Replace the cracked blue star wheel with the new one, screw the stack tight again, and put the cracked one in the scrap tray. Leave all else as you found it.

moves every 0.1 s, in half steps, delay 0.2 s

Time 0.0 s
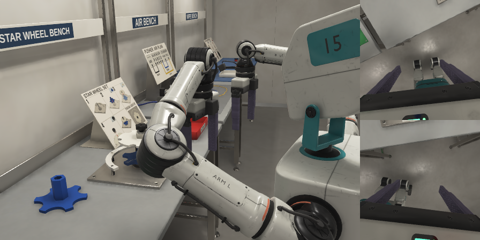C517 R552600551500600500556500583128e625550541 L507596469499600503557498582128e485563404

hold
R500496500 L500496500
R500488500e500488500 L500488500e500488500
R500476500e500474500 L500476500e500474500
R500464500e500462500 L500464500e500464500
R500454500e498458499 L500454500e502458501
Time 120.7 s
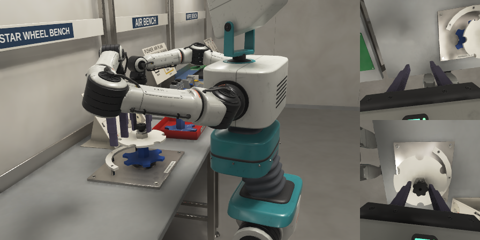C517 R455615580500600500411500545057e516546626 L445595506498600503531498595066e455541432

R500500500500412500500
R500500500500394500500
R500500500500392500500
R500500500500390500500
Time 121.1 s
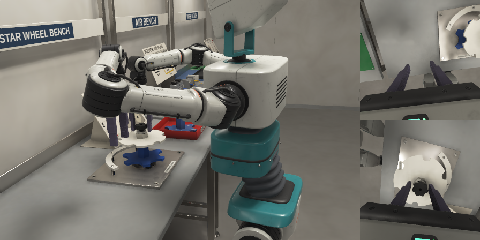C517 R456614580500600500401500513057e516547626 L445595506498600503531498595066e455541432

R499500502500390500500
R499500502500392500500e501502503
R500500500500392500500e503500503
R503500499500390500500
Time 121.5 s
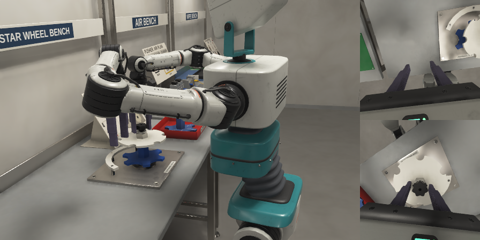C517 R456614581500600500423500436057e516549626 L445595506498600503531498595066e455541432

R500500500500390500500
R500500500500390500500
R500500500500390500500
R500500500500392500500
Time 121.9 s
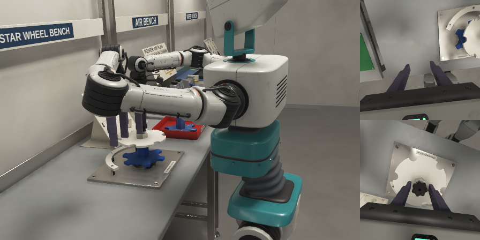C517 R457614582500600500484500401057e516549626 L445596506498600503531498595066e455540432

R500500500498392499500
R500500500498390499500
R500500500500390500500
R500500500500392500500
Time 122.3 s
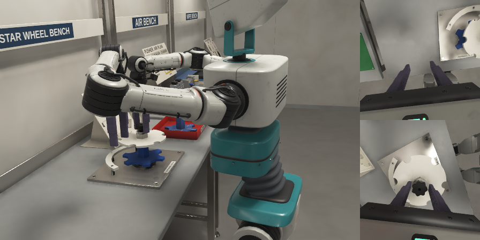C517 R456614582500600500569500428057e515551626 L445595506498600503531498595066e455540432

R501500498500392500500
R500500500500390500500
R500500500500390500500
R497500501500390500500
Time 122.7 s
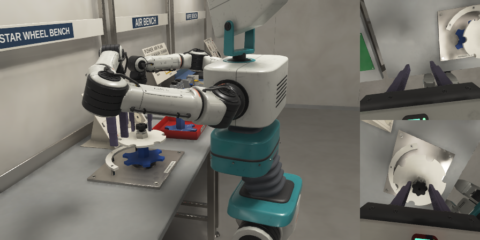C517 R455614582500600500600500501057e515553626 L445595506498600503531498595066e455540432

R498500499500390500500
R500500500500392500500
R502500501500392500500
R502500501500390500500
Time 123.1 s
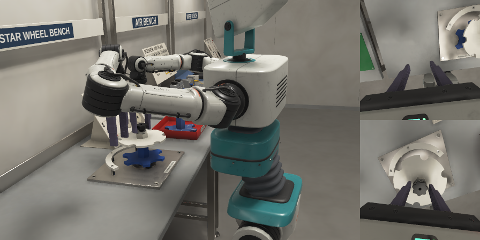C517 R454614582500600500566500575057e515554626 L445595506498600503531498595066e455540432

R500500500500398500500
R500500500500436500500
hold
hold
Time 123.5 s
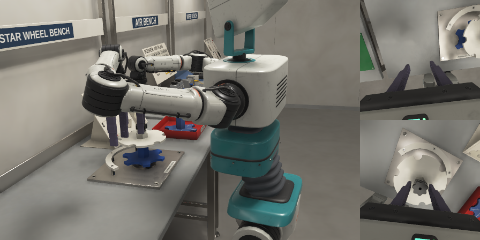C517 R455614581500600500493500600057e515555627 L445595506498600503531498595066e455540432

R500500500500500500476
hold
hold
hold
hold
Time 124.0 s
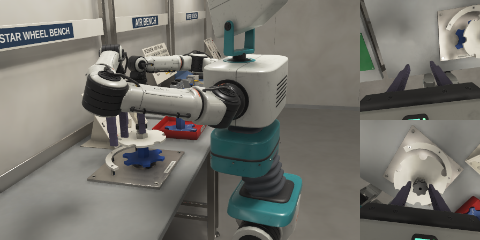C517 R455614581500600500482500598057e515555627 L445595506498600503531498595066e455540432

R498500499
hold
hold
R500500500500544500500
R500502500500586500500e502490501
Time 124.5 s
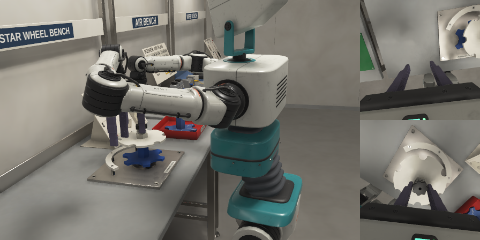C517 R455614581500600500483500598047e515555626 L445595506498600503531498595066e455540432

R500502500500602500500
R500502500500604500500
R500500500500604500500
R500500500500602500500
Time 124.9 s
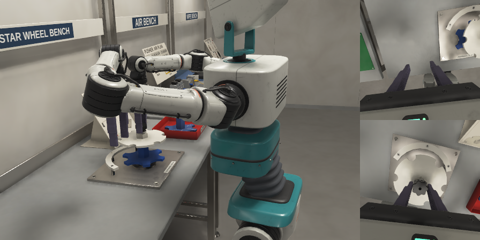C517 R454614581500600500533500594047e515553626 L445595506498600503531498595066e455541432

R500500500500602500500
R501500503500604500500
R501500503500604500500
R501500503501604498500
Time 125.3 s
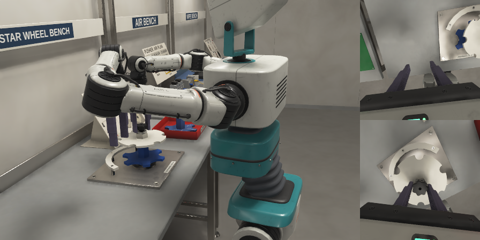C517 R454614582500600500589500545047e515553626 L445595506498600503531498595066e455541432

R501500503501604498500
R502500501500604500500
R502500501500602500500
R504500501500602500500
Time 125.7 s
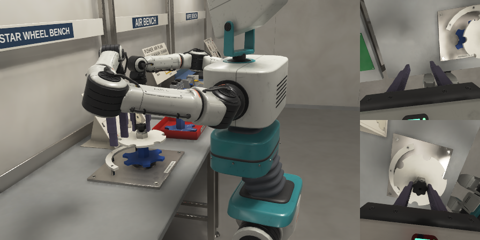C517 R455614582500600500595500469047e515552626 L445595506498600503531498595066e455541432

R504500501500604500500e502488501
R504502501500604500500
R504500501500604500500
R504500500500604500500
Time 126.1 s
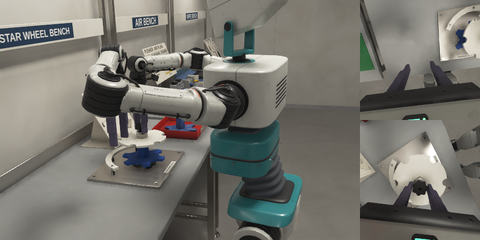C517 R456614582500600500546500411047e515551626 L445595506498600503531498595066e455540432

R506502500500602500500
R504502500498602499500
R504502500498602499500
R505502498498602499500
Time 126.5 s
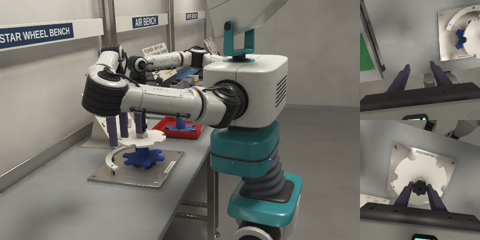C517 R456615582499600500480500402047e516550626 L445596506498600503531498595066e455540432

R505502498498594499500
R503502497498582499500e503488499
R503502497498572499500
R503502497498564499500
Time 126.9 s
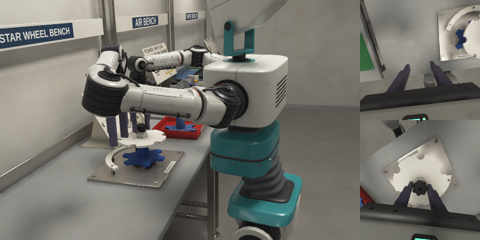C517 R456615581499600501413500450047e516548626 L445596506498600503531498595066e455540432

R502502501500556500500
R502502501500550500500
R502500501500546500500
R501500503501540498500
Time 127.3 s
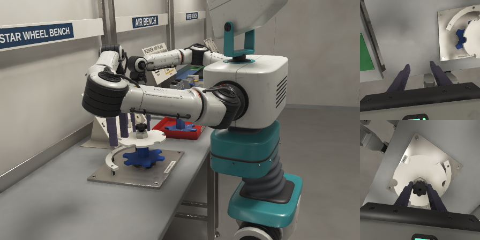C517 R456615580500600500400500494046e516547626 L445595506498600503531498595066e455541432

R501500503500526500500
R502500501
hold
hold
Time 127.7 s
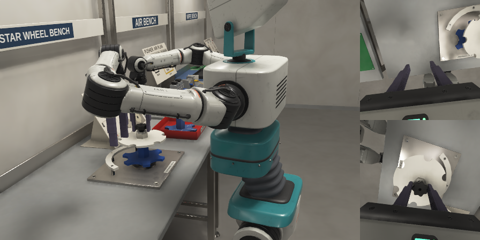C517 R455615580500600500402500518047e516546626 L445595506498600503531498595066e455541432

R500500500500500500500
hold
hold
hold
R500500500500500500519
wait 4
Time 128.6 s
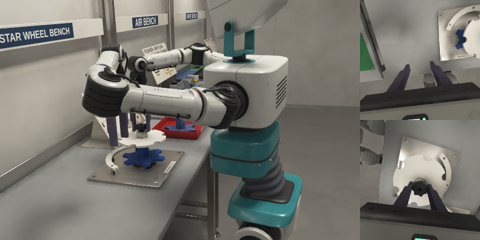C517 R455615580500600500402500519047e516546626 L445595506498600503531498595066e455541432

hold
R500492500
R502474501500502500500
R503450503500502500524
R507426509
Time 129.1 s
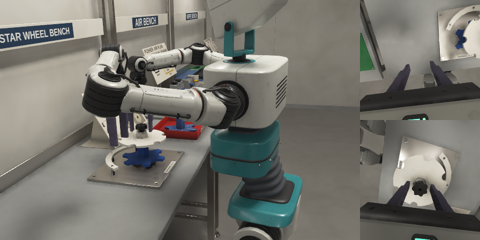C517 R455614580500600500402500519066e516546626 L445595506498600503531498595066e455541432

R519416518
R536426538
R553442556
R561454568
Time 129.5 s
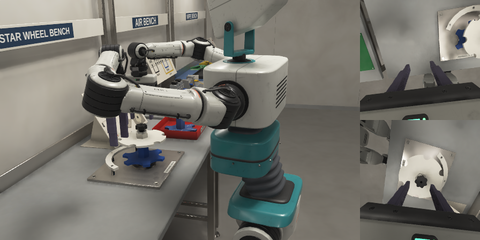C517 R457600582500600500402500520066e519539626 L445595506498600503531498595066e455541432

R564464571
R566476572
R568482573
R566482572
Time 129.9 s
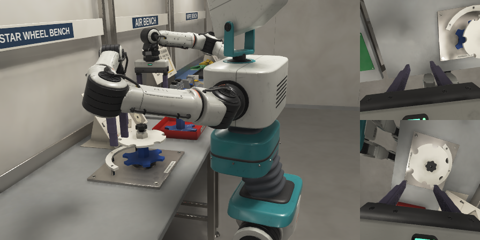C517 R470589596499600500402499520090e533536637 L445595506498600503531498595066e455541432

R557480562
R542484545
R526490528
R513496512
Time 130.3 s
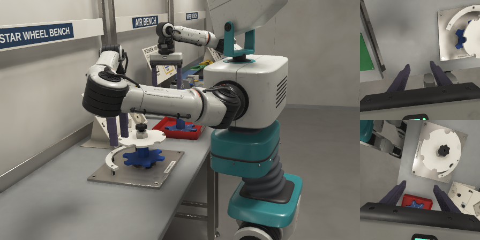C517 R484585611499600500402499520090e548537646 L445595506498600503531498595066e455541432

hold
R500500500
hold
hold
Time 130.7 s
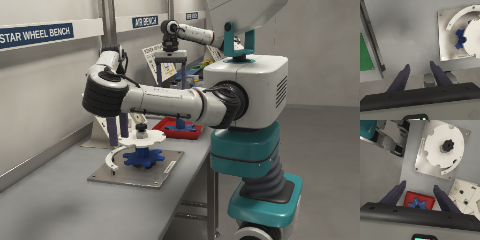C517 R487583615499600500402499520090e552538647 L445595506498600503531498595066e455541432

hold
hold
hold
hold
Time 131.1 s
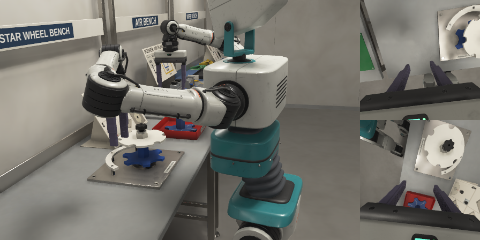C517 R487583615500600500402500520090e552538647 L445595506498600503531498595066e455541432

hold
hold
hold
hold
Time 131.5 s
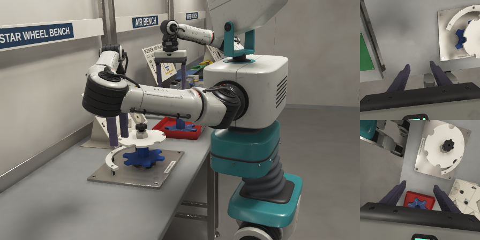C517 R487583615500600500402500520090e552538647 L445595506498600503531498595066e455541432

done
